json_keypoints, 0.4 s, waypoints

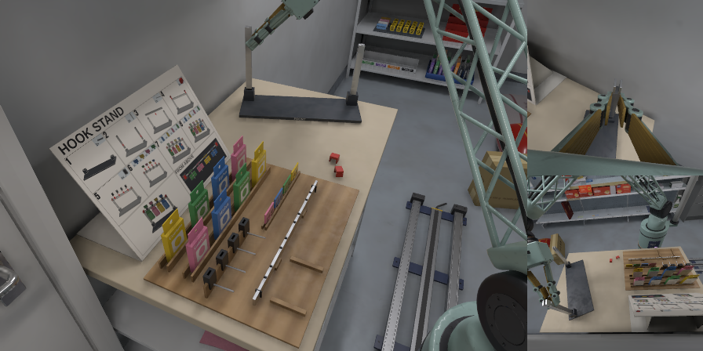R 830 -675 1078, 66 24 -71, 35 -94 0, 15. Base. Camera 293 426 1529, 31 -70 -64, -91 -42 1
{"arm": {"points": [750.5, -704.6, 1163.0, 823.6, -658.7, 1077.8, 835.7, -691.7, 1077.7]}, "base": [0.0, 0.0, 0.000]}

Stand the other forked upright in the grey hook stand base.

{"arm": {"points": [748.9, -704.6, 1152.5, 823.0, -661.3, 1067.4, 833.2, -688.9, 1067.3]}, "base": [0.0, 0.1, 0.000]}
